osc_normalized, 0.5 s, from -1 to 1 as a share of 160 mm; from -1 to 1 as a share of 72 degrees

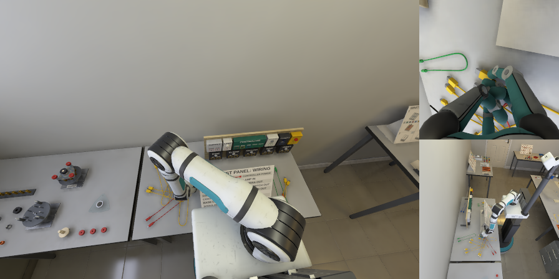R 433 249 819, 47 -11 -88, -57 73 -39, 20, tips 0 32 89, 11 -7 144, -1 -8 125, -11 9 145, 16 5 106. Base. Camera 15 179 1875, 59 -9 -80, -14 -99 0

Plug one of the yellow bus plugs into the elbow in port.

[0.004, -0.001, 0.055, -0.014, 0.010, 0.007, 0.75, 0.000, 0.000, 0.000, 0.006, 0.003, 0.005, 0.000, 0.000, 0.000, 0.000, 0.007, 0.001, 0.000, 0.000, 0.000, 0.000, 0.000, 0.000]
